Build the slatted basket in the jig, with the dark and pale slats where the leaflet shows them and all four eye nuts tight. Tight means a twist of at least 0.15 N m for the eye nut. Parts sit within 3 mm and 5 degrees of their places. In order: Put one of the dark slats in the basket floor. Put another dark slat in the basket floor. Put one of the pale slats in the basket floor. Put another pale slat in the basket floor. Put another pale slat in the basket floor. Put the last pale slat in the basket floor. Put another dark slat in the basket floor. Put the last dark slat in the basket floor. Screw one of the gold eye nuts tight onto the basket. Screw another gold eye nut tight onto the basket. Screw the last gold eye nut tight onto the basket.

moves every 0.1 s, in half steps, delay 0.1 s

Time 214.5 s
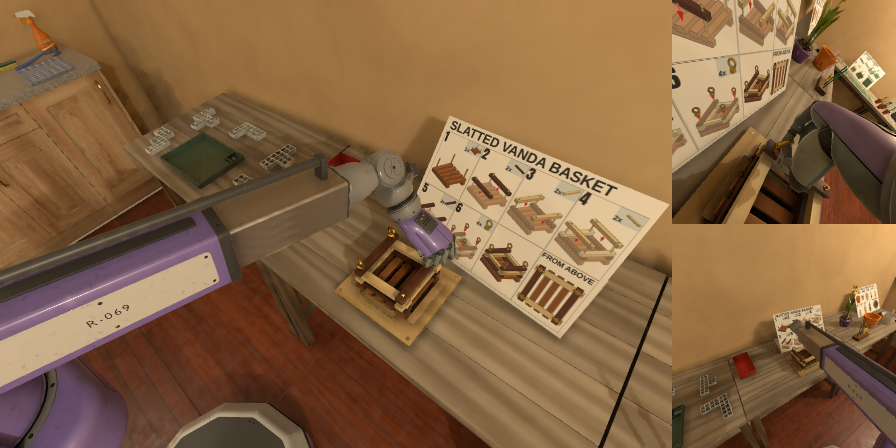C547 R531651360500600501570501429000t516543602i520551602m507533576r492530569l483531561e489596362

R501498498497504500500t502501499i500499498m500500503r500500502l500500502
R501500496499438502500t501489502i498513503m499502507r500500506l500501505
R501498496500400500500t500483501i497520503r499501505
R502496497501384498500t500480502i497519504m500503505
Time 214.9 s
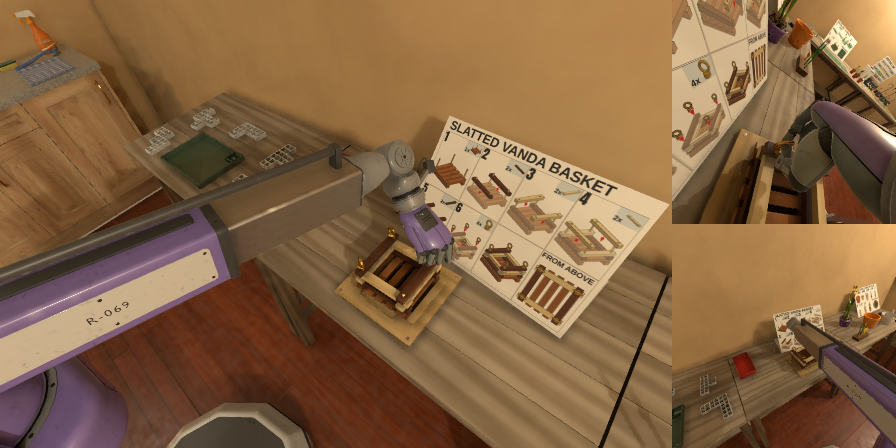C547 R531651360499600500569501428000t517539602i519556602m506534580r492530572l482531564e488596360

R502498497501380498500t499489501i498512502m500501503r499501503l500501502
R500498497501382498500t500495501i499504501m500501503r500501503l500501502
R502496497501388498500i500501500r500501503l500501502
R504496498503396500500m500500502r500500502l500501502
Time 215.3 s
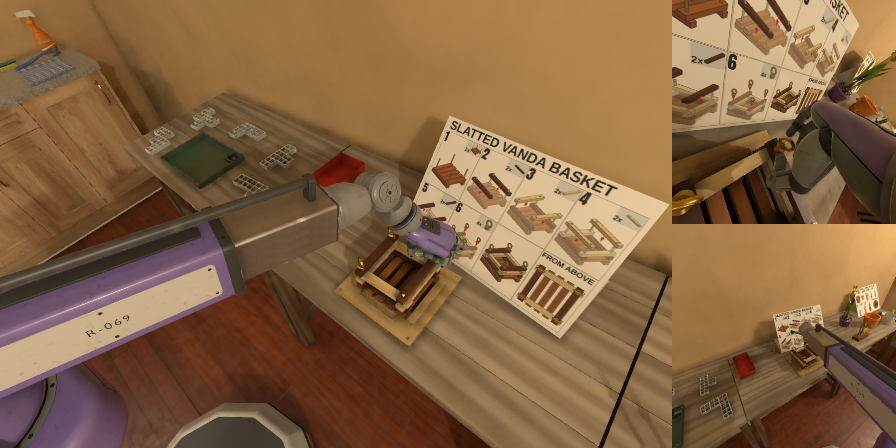C547 R531651360499600499600501495015t516524604i517572606m506536584r491531576l482532566e483596345

R504498498503400500500l500500504
R504498498504400498500r500500501
R503498500504396501500t501503500i500497500
R503496502503388502500t501505500i500495500
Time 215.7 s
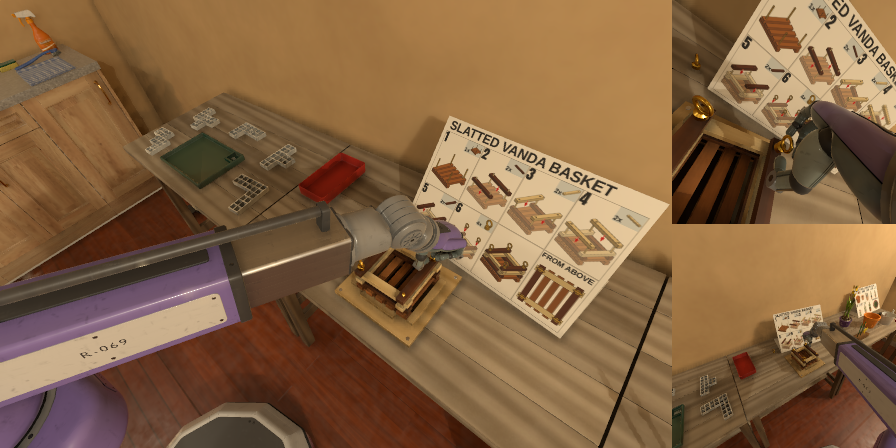C547 R532651360500600498577501564016t517523604i517572605m506536586r491531578l482532570e491596330

R502496504504382501500
R502496504504378501500i501495500
R500498503502380501500t500502499i501495499
R500498503500380503500t500502500i501495499
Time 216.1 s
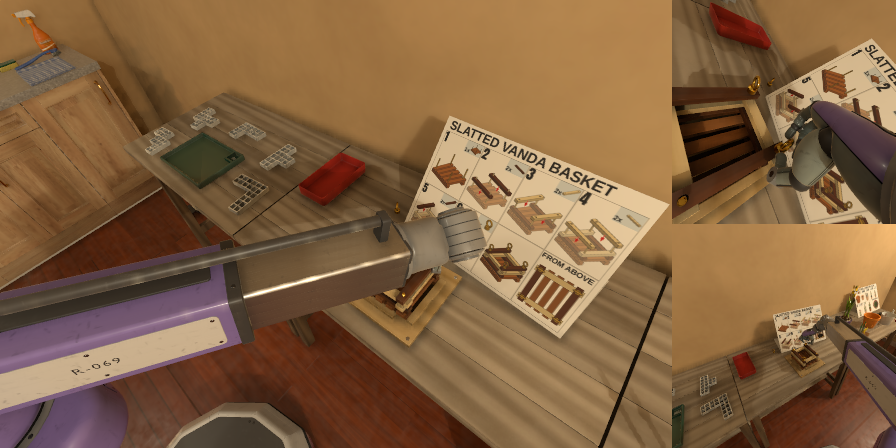C547 R532651361501600499502501600009t517528604i518567605m506536586r491531579l482532570e511596325

R499496502500386503500t500502500i501495499
R497496500500396503500t500503500i500495499
R497496500499422504500t500503500i500495499
R500496500499460504500t500504500
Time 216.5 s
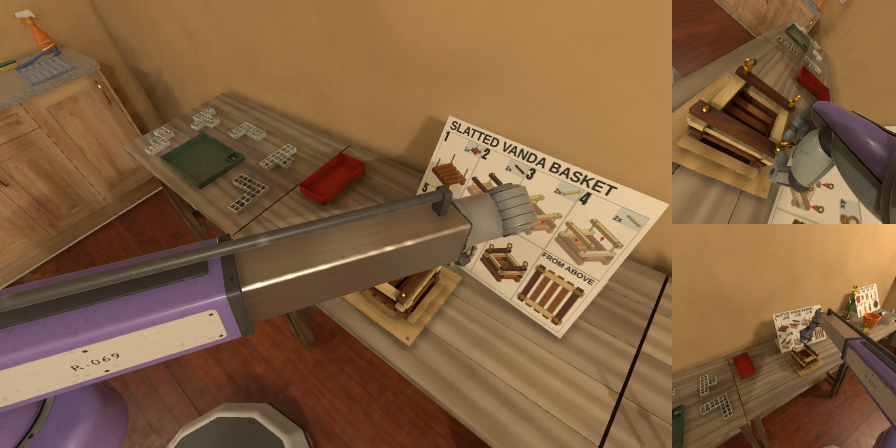C547 R532651361501600501424501565002t517531604i519560604m506536586r491531579l482532570e533596338

Rt500503500
R498498499t500504500
Rt500504500
R498498499500516500500t500500499i500498499r500500499
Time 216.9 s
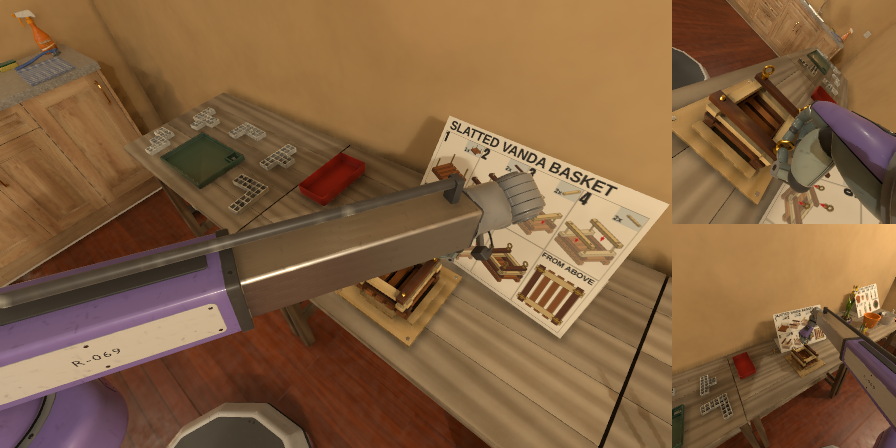C547 R532650361500600500417499556000t517535604i519558604m506536586r491531579l482532570e534597340

R498498499498552499500t501503497i501495497m500499498r500499496l501500498
R500498497498584499500t500501500i500501500m500500501r500500499l500500501
R501498496501606498500t500502499i500499499m500501500r500500499l500500501
R499498494501616498500t500502500i499503502m500501501r500500501
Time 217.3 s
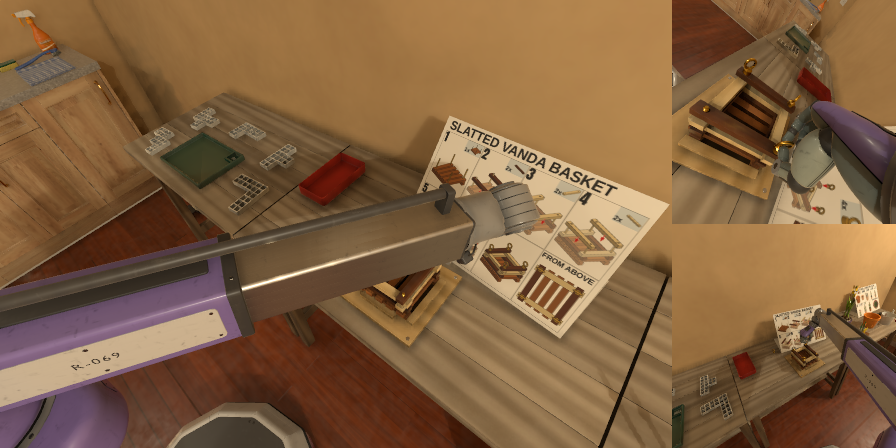C547 R533650361500600499449501586000t517537604i519556602m506536586r491531577l482532569e524596330

R498500496501620498500t501502500
R497500498501622498500t501501501
R497502498501620498500
R497500498500616497500
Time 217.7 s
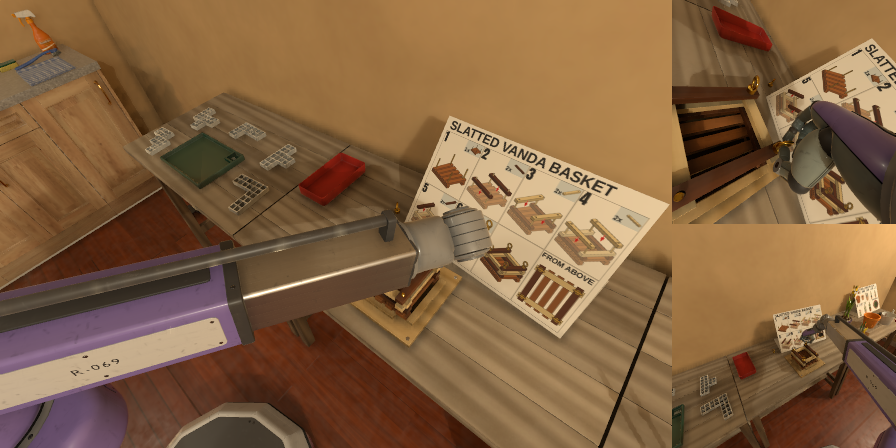C547 R532651360499600499533501594000t516538604i519558604m507536586r491531578l482532570e502596325

R497498498500610497500t502502500
R497498498500602497500t502502499
R496500499500600497500
R496500499498600496500
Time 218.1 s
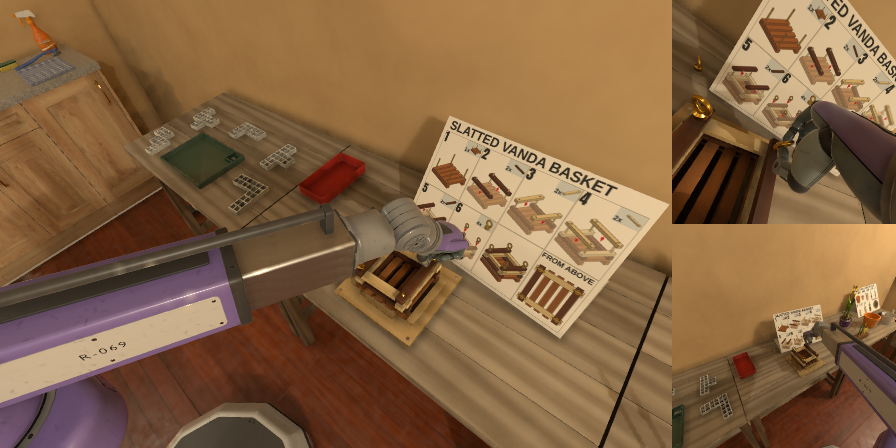C547 R532651360498600500590502543000t518538605i519558604m507536586r491531578l482532570e486596335

R497498500497604498500
R497498500497612498500t501502498
R497498500497620498500
R497498500497620498500
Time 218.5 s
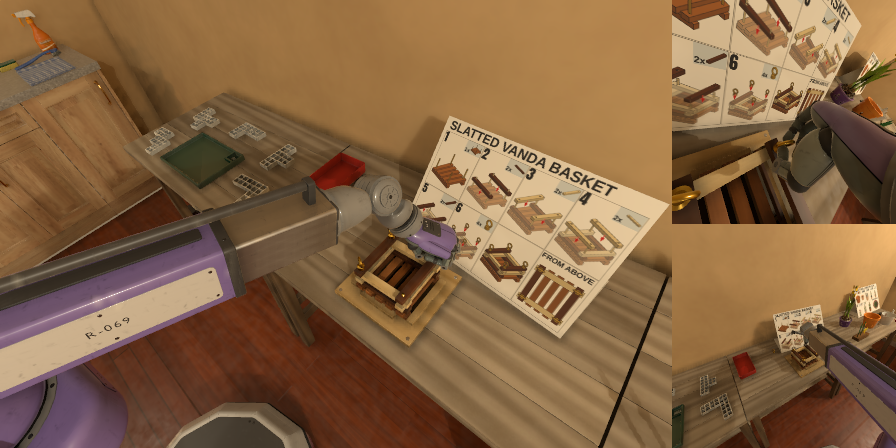C547 R531651360499600501597502477000t518538605i519558604m507536586r491531578l482532570e483596349

R498498503497612500500
R496498502497602500500
R498496499497548500500t500497501i499504501
R501496498497474500500t500493500i499508501m499500501
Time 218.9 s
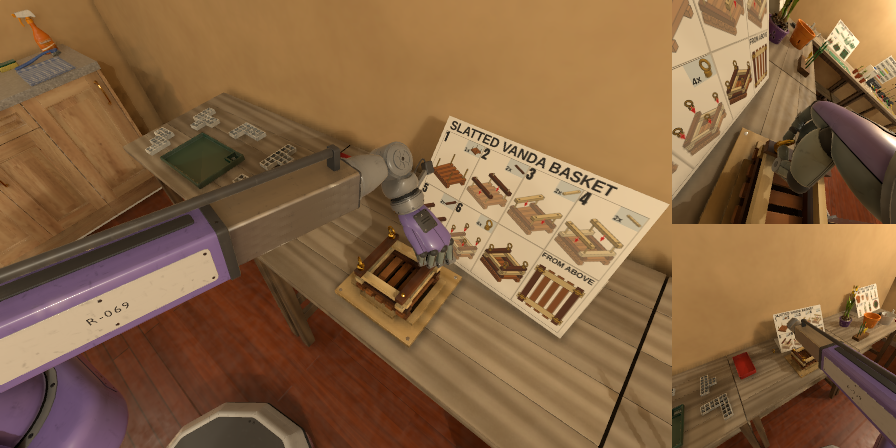C547 R531651360500600501545500411000t518538604i519558604m507536586r491531578l482532570e495596368

R501498496499418502500t499490499i498513501
R501498496500392500500t499490500i499511500m500500501
R502498497500382500500t499491502
R504498498500380500500t500494501i500502500
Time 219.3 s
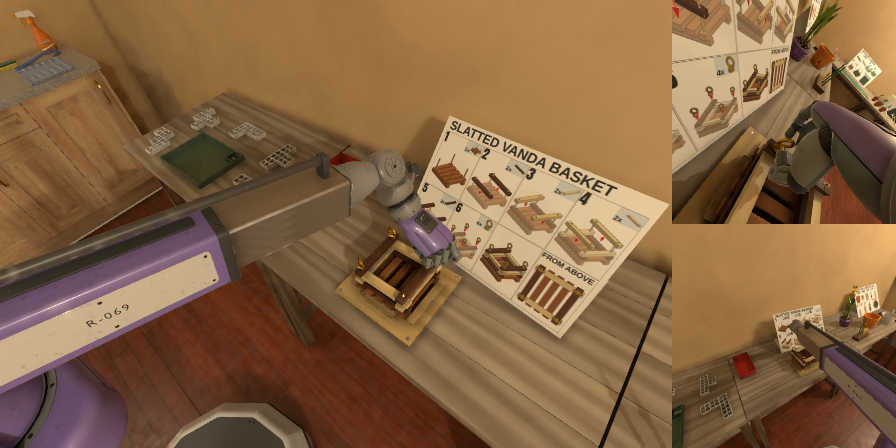C547 R531651360499600500582501442009t517529603i517570605m506536586r491531578l482532570e486596358

R503498500501384498500t500497500
R503498500504394498500
R503498500503400500500
R506500499503402500500
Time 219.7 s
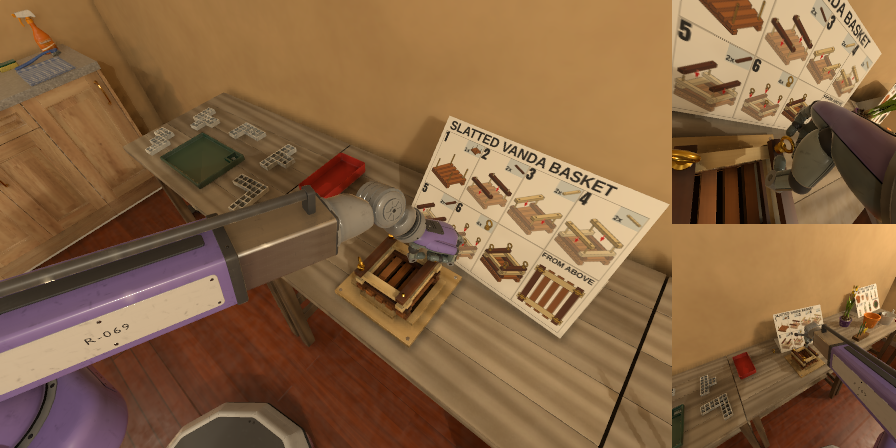C547 R531651360499600499595501531016t517523604i517573605m506536587r491531578l482532570e486595335

R506500499503398500500t500501500i500499500
R503500500503394500500t500505500i500496500
R500498503504384501500i500495500
R500498503503382502500i500495500
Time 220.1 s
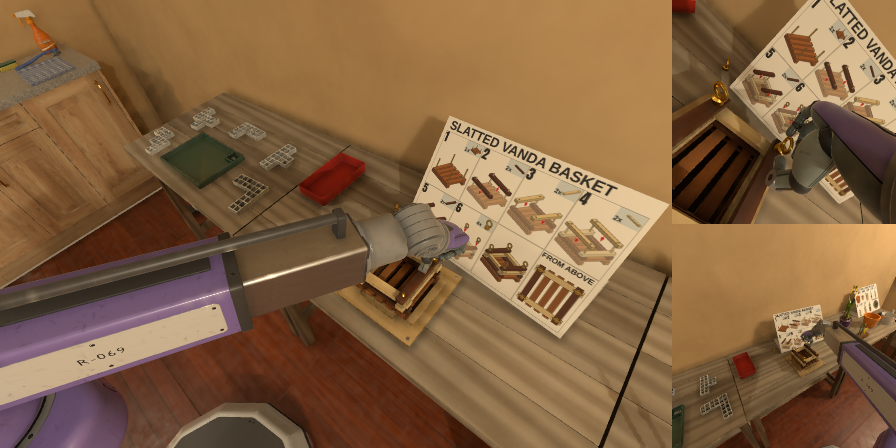C547 R532651360500600498556501583014t517524604i517571605m506536587r491531578l482532570e497596327

R502498504503380502500t500502500i500495500
R500498503502378501500t500497499i501495499
R498498503500380503500t500496500i501495499
R497498500500388503500i501495499
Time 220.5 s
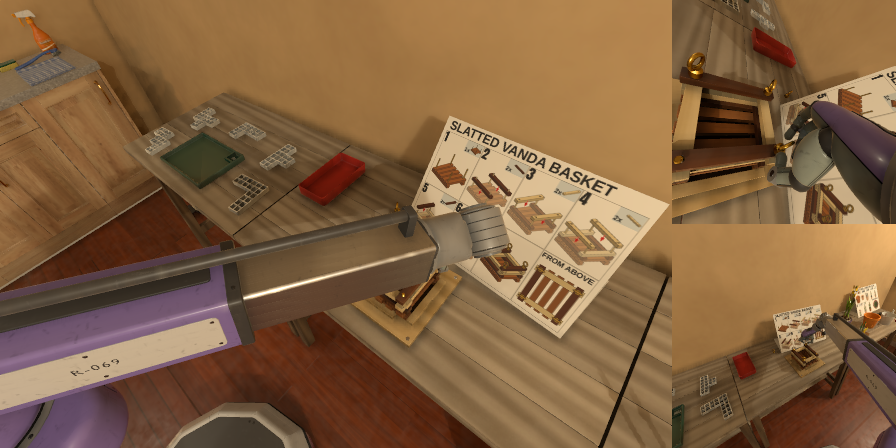C547 R532651361502600500473501596008t517528604i518565605m506536587r491531578l482532570e519597327

R497500500500404503500i501495499
R497498500499436504500t500501500i500499500
R498498499498474503500t501508498i501495497m500500499r500499498l501500499
R498498499499494502500t501514495i502490493m500498496r500499496l501499497
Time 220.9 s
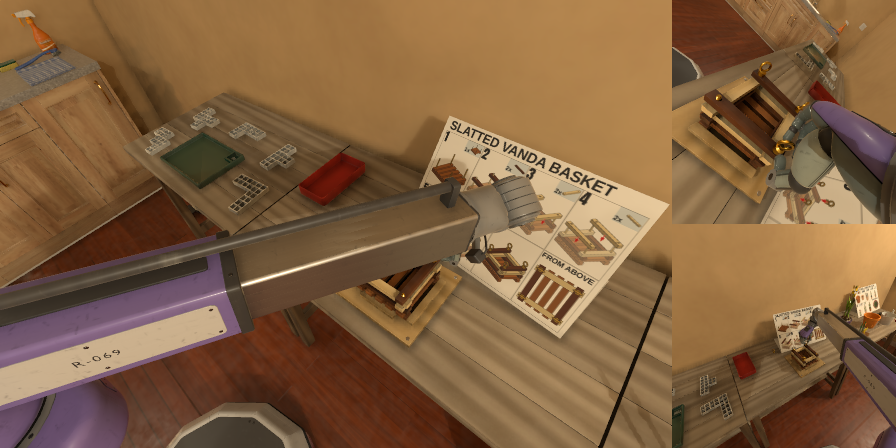C547 R532651361500600500417500556008t517525604i519560604m506536587r491531578l482532570e534597340

Rt502520492i503484489r500499496l502499496
Rt502517493i503486492m500498496r500499496l502499496
Rt501512496m500498496r500499496l502500496
R501498498500514500500t500507497i501493497m500499496r500499496l501499496
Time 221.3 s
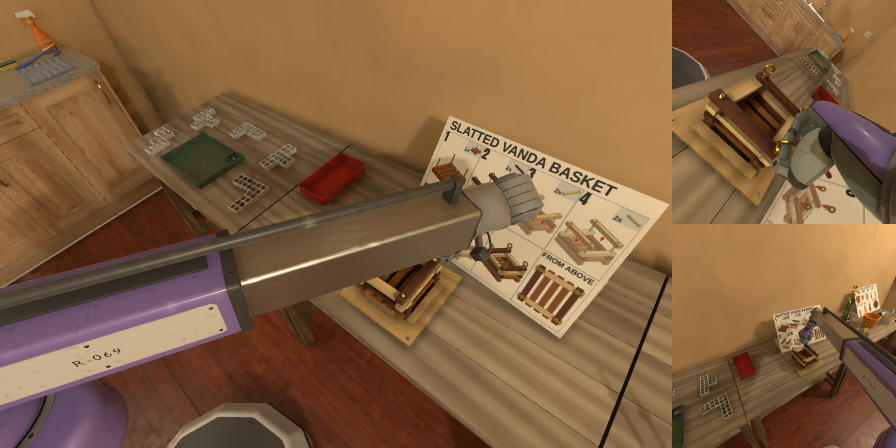C547 R532651361500600500417500556000t518540600i521550598m506534582r492530575l483531566e534597340

R501498498500548500500t500504499i501495498m500499496r500499496l501499496
R501500498500580500500t500500501i500501501m500499496r500499496l501499496
R502500497500604500500t500499502i499506503m500499496r500499496
R502500497501616498500t500499502i499504502m500500497r500500496l500501500
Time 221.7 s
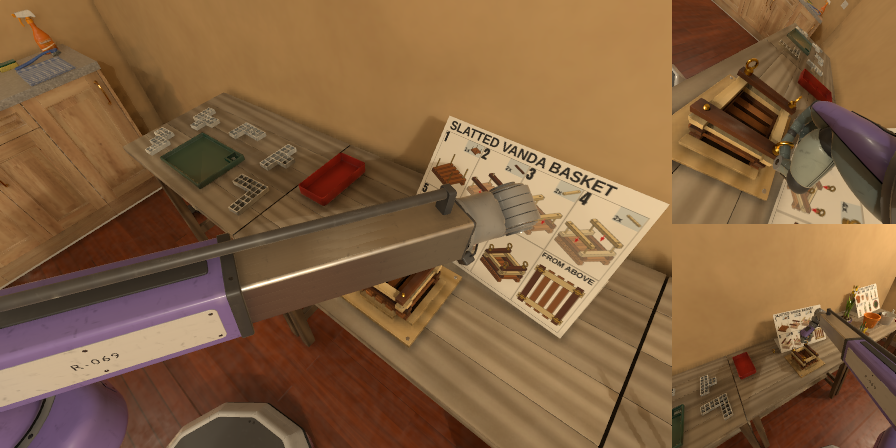C547 R533651361500600500447500585000t518541601i520550601m507532577r492529570l484530560e525597330

R501500496501620498500i499505502m500501501r500501499l500502503
R498500496500620497500m500502504r500501502l499502505
R498500496498620499500t501498502i499504502m500502506r500501504l500501506
R498502496500618497500m500502505r500501504l500501505
